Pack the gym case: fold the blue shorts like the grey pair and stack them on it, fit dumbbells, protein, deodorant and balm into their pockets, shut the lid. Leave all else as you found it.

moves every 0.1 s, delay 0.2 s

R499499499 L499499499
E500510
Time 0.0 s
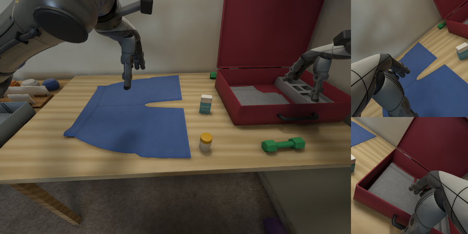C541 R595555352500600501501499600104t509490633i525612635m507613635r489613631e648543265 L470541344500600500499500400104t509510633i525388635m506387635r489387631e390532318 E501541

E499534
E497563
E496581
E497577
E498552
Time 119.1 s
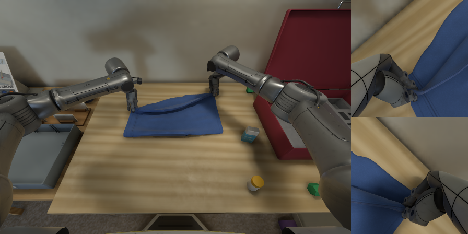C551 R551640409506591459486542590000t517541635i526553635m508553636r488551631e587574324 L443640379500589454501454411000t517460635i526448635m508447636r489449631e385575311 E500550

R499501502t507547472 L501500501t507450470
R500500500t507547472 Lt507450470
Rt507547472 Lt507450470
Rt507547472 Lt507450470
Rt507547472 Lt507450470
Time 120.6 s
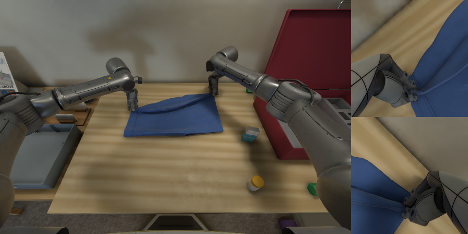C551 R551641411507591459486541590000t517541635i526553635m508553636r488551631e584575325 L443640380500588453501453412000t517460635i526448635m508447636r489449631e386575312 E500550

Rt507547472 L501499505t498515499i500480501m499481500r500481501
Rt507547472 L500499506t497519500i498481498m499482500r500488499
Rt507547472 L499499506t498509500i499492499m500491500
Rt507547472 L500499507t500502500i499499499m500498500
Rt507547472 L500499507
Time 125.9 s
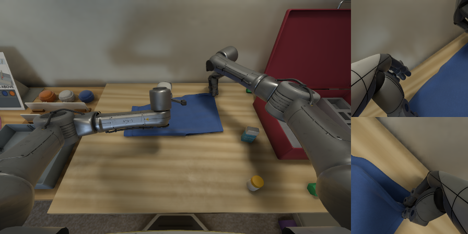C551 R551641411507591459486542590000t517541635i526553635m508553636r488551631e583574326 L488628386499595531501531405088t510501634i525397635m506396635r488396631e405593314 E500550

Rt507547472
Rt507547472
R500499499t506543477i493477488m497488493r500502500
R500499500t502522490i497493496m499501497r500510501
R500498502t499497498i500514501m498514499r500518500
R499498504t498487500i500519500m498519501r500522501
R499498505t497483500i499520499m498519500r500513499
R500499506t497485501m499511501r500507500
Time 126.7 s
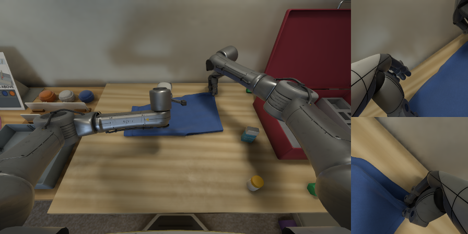C551 R551641412506591458486542590003t517542633i526560636m508561634r488564632e581574326 L488629386499595531501531405088t510501634i525397635m506396635r488396631e405593314 E500550

R500499506t499495501i499504500m499503500
R500499505t500500501i500499500
R500498503t500502500i500497500m500498500
R500498501
R500498500
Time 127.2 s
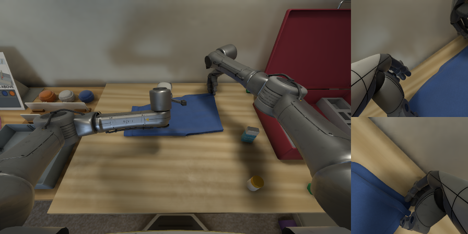C551 R551641416506591458486542590032t515526635i525575635m506575635r488574632e574572329 L488629386499595531501531405088t510501634i525397635m506396635r488396631e405593314 E500550

hold
hold
hold
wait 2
R500498496
hold
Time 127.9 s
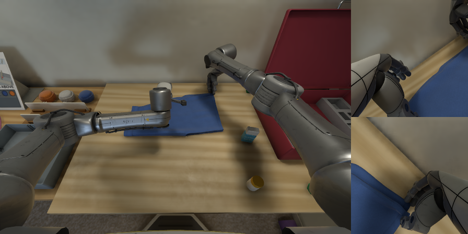C551 R551641417507591459486542590030t515527634i525574635m506574635r488575632e572571329 L488629386499595531501531405088t510501634i525397635m506396635r488396631e405593314 E500550

hold
R500499497
hold
R500498497501500500500t500498500i500502500m500502500r500502500
R500495498502499500500t499495500i500506500m500506500r500506500
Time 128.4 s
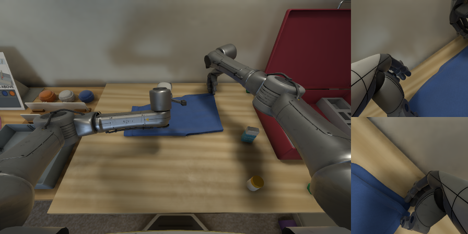C551 R551641416507591459486542590030t515527634i525574635m506574635r488575632e573572329 L488629386499595531501531405088t510501634i525397635m506396635r488396631e405593314 E500550

R500491497504498501500t499491500i500509500m500509500r500509500
R498484496507496502500t498490500i500511500m500511500r500510500
R497478496509494502500t499491500i500509500m500509500r500508500e530497493
R496476495510492503500
R494478494510490504500i500502500
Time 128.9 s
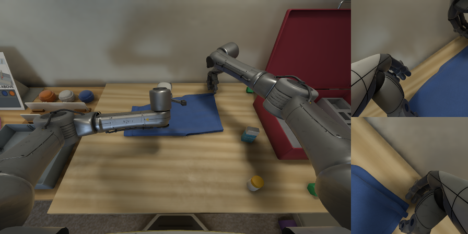C551 R550636416507594467481534592050t513518634i525584635m506584635r488585632e581572327 L488629386499595531501531405088t510501634i525397635m506396635r488396631e405593314 E500550

R492481492509489504500
R490483491508488504500
R486484488507487504500
R483485485507486504500
R482488484506487504500
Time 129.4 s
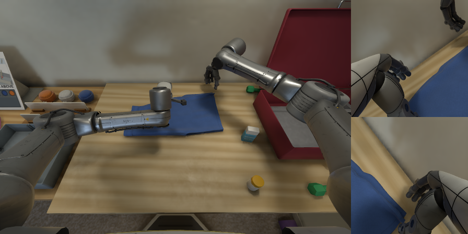C551 R546626414506599485462516591057t513514634i525588635m506588635r488588632e596571322 L488628386499595531501531405088t510501634i525397635m506396635r488396631e405593314 E500550

R482491484505489503500
R486496487504492502500
R490498491503495502500
hold
hold
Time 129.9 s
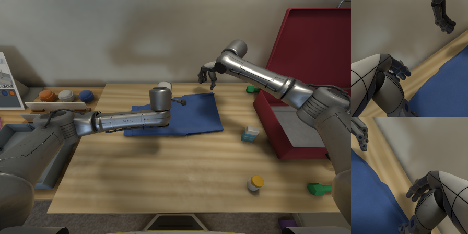C551 R538621407503600496444505582057t513514634i525588635m506588635r488588632e603573317 L488628386499595531501531405088t510501634i525397635m506396635r488396631e405593314 E500550

hold
R499499498
B500499501
B498495507
R500499499 B495485519
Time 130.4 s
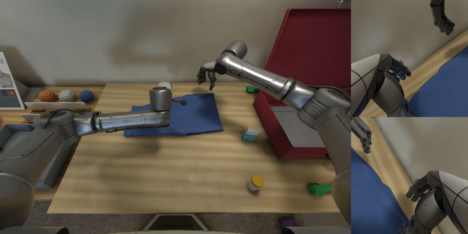C551 R537621406502600497443504582057t513514634i525588635m506588635r488588632e604574317 L488628386499595531501531405088t510501634i525397635m506396635r488396631e405593314 E500550

B491474533
B488464546
B486456557
B485449565
B484444572
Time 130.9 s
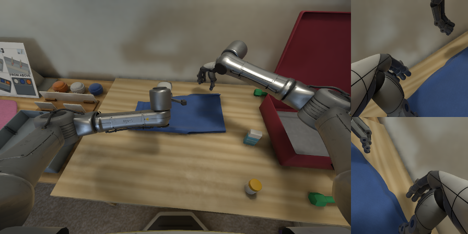C551 R537621406502600497443504582057t513514634i525588635m506588635r488588632e604574315 L488628386500595531501531405088t510501634i525397635m506396635r488396631e405593317 E500550

B483442575
B483441575
B483443573
B484447568
B486453560
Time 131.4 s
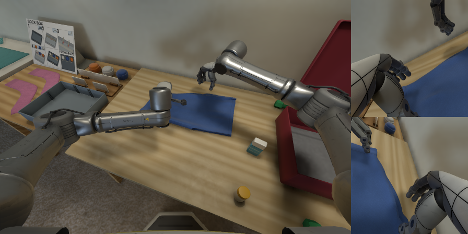C551 R537621407502600497443504582057t513514634i525588635m506588635r488588632e603574315 L488628386499595531501531405088t510501634i525397635m506396635r488396631e405593318 E500550

B488461550
B490471537
B494482524
hold
hold
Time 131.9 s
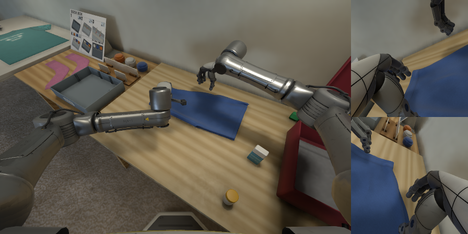C551 R537622407502600497443504582057t513514634i525588635m506588635r488588632e602574317 L487628386499595531501531405088t510501634i525397635m506396635r488396631e404593315 E500550

hold
hold
hold
hold
hold
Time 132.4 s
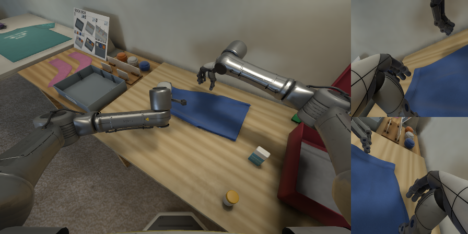C551 R537621406502600497443504582057t513514634i525588635m506588635r488588632e604574317 L488628386499595531501531405088t510501634i525397635m506396635r488396631e405593314 E500550

hold
R500499499t500499500i500501500m500501500r500502500 L501499498500499500500t500499500i500503500m500502500r500502500
R501499499500499500500t499496500i500504500m500504500r500505500 L503498497500498500500t501496500i500506500m500505500r500506500
R503499499500497501500 L507498496499496499500t501492500i500509500m500509500r500509500
R505499499500496501500 L510498494498494498500t502490500i500506500m500506500r500505500
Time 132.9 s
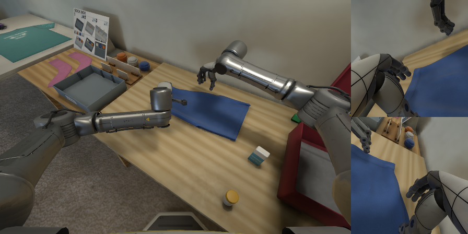C551 R537621406502600497443504582058t513514634i525588635m506588635r488589632e604574317 L488628386499595531502531405087t510501634i525398635m506397635r488397631e405593314 E500550

R506499499500495501500 L514498492497492498500t501496500i500506500m500505500r500505500
R507499500501494502500 L517498491497490498500t501496500m500504500r500504500
R508501500501493502500 L520498490497489498500t500497500i500504500m500502500
R509502500500493502500 L521497489496487498500t501485499i500509500m500505500e535505506
R508502500500492502500 L521497489496486498500t500499500i500500501m500501500
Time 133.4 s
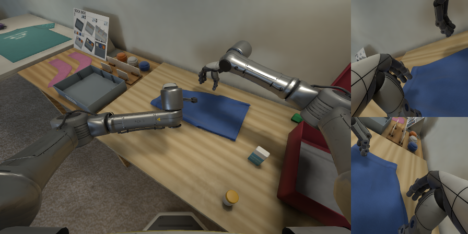C551 R540622407500600497435502576065t512510634i525591635m506592635r488592632e605573316 L495628383499597526516526405068t512492634i525408635m506407635r489407631e415596315 E500550

R507502500500492502500 L520497489496486498500i500498500m500501500
R508502500500492502500 L519497489496487498500
R507502499500492502500 L519498489496487497500
R506503498500492502500 L518498489496487497500
R505503498500492502500 L517498489496487497500
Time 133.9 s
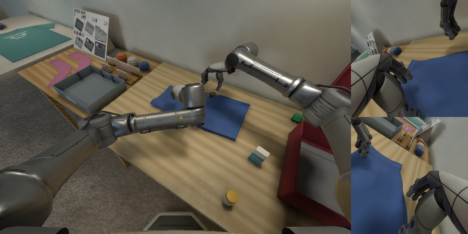C551 R545623407497600497425499566065t512510634i525591635m506592635r488592632e606573315 L506626377498598518540518410064t512489634i525409635m506409635r489408631e433599317 E500550

R504503497500492502500 L515498491496488498500e528497499
R503504497500493502500 L518498492497491497500e512462522
R502505497500494502500 L513498492497489498500e501435537
R502508497500495501500 L506499492496486498500e508448526
R503512497500496500500 L508500491495487498500e517476509
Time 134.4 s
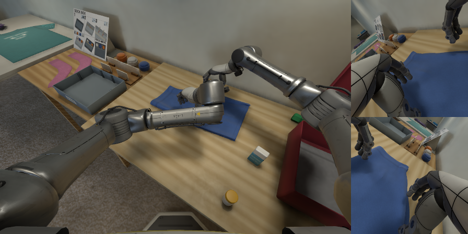C551 R547626407493600497416496554065t512510634i525591635m506592635r488592632e606574315 L516627372500599512559509420065t512490634i525409635m506408635r489408631e447595319 E500550

R503515496500497499500 L513504490496490498500e520490501
R503519496500497499500 L513513491498492498500e518494500
R502520497500497499500 L510522492499494499500e515493500
R501518498500497499500 L507526494499496499500e513492501
R500515499 L505524495499497499500e511493500
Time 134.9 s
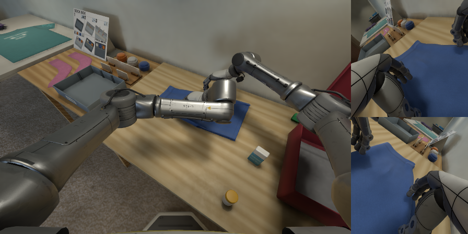C551 R549635406493600496412496548065t512510634i525591635m506592635r488592632e604577315 L522631368502600507575503434065t512490634i525409635m506408635r489408631e454580326 E500550

R500511498500498500500 L503518495500498500500e509494500
R499506498 L501511496500498500500e507495501
R499503498 L500505498
L500501499
R499499499
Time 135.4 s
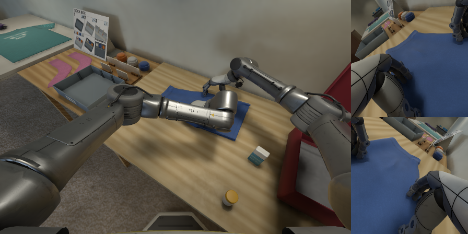C551 R549641405494600495411496545065t512510634i525591635m506592635r488592632e601580316 L524641366501600506578503438065t512490634i525409635m506408635r489408631e459577326 E500550

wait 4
R499498499
hold
hold
R499499499
R499500499 L499500499
R499501499 L499501499
